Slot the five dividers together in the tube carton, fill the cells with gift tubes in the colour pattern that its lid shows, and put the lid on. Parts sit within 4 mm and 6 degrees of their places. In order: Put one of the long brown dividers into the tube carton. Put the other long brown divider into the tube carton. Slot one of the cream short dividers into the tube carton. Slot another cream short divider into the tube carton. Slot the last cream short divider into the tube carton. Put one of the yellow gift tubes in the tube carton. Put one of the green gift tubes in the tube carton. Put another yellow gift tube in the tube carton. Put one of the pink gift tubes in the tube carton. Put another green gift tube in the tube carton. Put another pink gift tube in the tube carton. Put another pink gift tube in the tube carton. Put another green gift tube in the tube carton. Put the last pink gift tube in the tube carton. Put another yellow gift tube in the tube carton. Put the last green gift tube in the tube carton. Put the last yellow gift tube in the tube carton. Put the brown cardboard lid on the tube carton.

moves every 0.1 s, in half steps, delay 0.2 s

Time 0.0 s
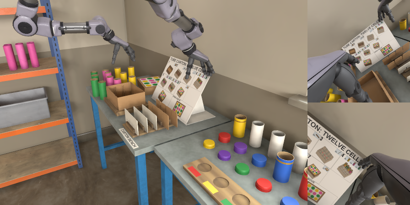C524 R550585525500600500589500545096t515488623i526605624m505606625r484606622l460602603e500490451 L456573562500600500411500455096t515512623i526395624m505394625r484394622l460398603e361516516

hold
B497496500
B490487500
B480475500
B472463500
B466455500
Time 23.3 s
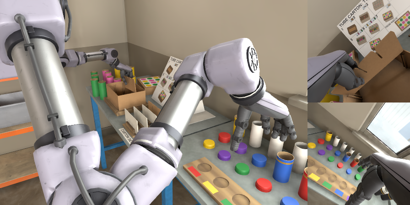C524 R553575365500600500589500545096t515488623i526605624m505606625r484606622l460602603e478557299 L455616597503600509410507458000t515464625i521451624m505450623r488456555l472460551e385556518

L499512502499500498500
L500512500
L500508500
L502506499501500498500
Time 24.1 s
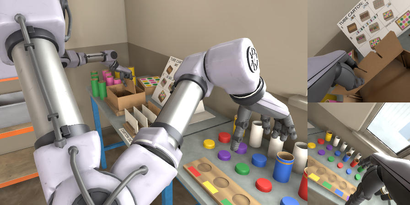C524 R553575365500600500589500545096t515488623i526605624m505606625r484606622l460602603e478557299 L454619597506600508410509458000t515465625i521451623m505451623r488456555l472460551e386556518

Lt500499500i500500501m500501500
Lt500501500i500499500m500499500
Lm500499500
Lt500500499i500499500m500498500
Lt500501500i500498500m500498500
Lt500504499i501494500m500494500
Lt501508500i501489501m500489502r500501502l500501504
Lt500506500i501488502m500488502r500502506l501503505
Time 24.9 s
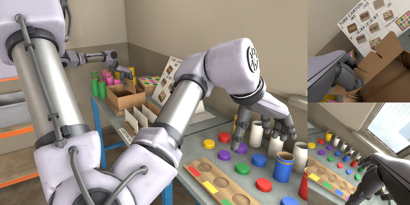C524 R554575365500600500589500545096t515488623i526605624m505606625r484606622l460602603e478557299 L454619597506600508410509458003t515467625i521449624m505449623r488456555l472460551e386556518

Lt500502500i501491501r501503511l501502506
Lm500496501r500502509l500501504
L499506498i500498500r500501507l500500503
L498500493496500499500m500499500r500500508l500500502
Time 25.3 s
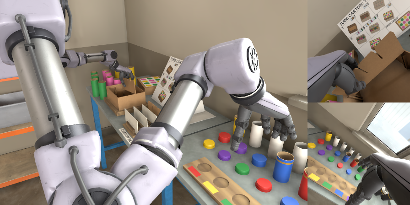C524 R554575365500600500589500545096t515488623i526605624m505606625r484606622l460602603e478557299 L454619597506599508410509458022t515473625i522437625m505436625r488459559l473462556e386556518

L496484486493500496500i500499500m500499500r500500509
L500476473488500492500r500500509
L512476458488502492500r500500503
L522478446488502492500r500500496
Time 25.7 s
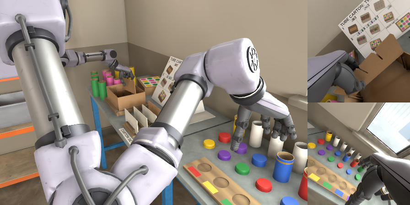C524 R554575365500600500589500545096t515488623i526605624m505606625r484606622l460602603e478557299 L454617596507600506410509457023t515473624i522435625m505435625r489460568l473462559e384555518

L528484440488502492500
L529486438490500493500r500500496
L528484440490500493500r500500498
L525486445490500493500
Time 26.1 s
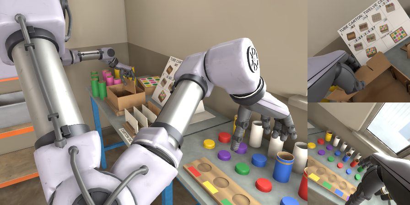C524 R554575365500600500589500545096t515488623i526605624m505606625r484606622l460602603e478557299 L458613586513599498410511457023t515473624i522434625m505434625r489460568l473462559e377554518

L519490458491502495500
L512494472
hold
hold
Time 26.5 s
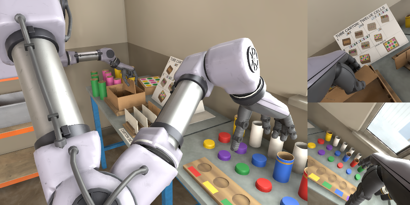C524 R554575365500600500589500545096t515488623i526605624m505606625r484606622l460602603e478557299 L463610575517598492411512457023t515473624i522434625m505434625r489460566l473462559e372555516

hold
hold
L501500502497500503500t500496500i500502500m500503500
L503500505496500507500t500495500i500503500m500505500
L505498504496500505500t500495500i500503500
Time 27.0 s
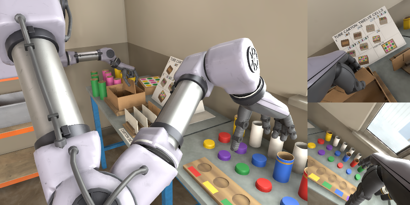C524 R554575365500600500589500545096t515488623i526605624m505606625r484606622l460602603e478557299 L464610573517598491410512457023t515473624i522434625m505434625r489460566l473462559e372555515

Lt500496500i500504500m500505500
Lt500496500i500504500m500505500
Lt500496500i500504500m500505500
L500500500t500496500i500504500m500505500
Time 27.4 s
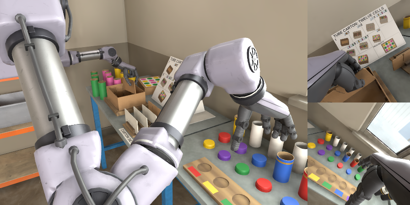C524 R554575365500600500589500545096t515488623i526605624m505606625r484606622l460602603e478557299 L464609574514598489410508457013t515467624i522438625m505440625r489460566l473462559e375555516

Lt500496500i500504500m500505500
Lt500496500i500504500m500505500
Lt500495500i500504500m500502500
Lt500500499i500504500m500500499
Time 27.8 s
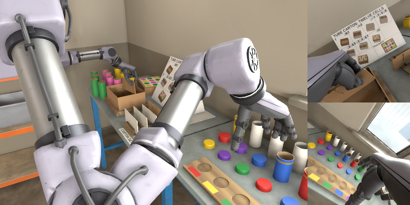C524 R554575365500600500589500545096t515488623i526605624m505606625r484606622l460602603e478557299 L464609574514598489410508457003t515463624i521443625m505446625r489460566l473462559e375555516

Lt500501499i500504500m500500499
Lt501489496i500503498m500507497r500500499
Lt502478492i499507496m500511495r500500497l500500498
Lt503471488i499510495m500513493
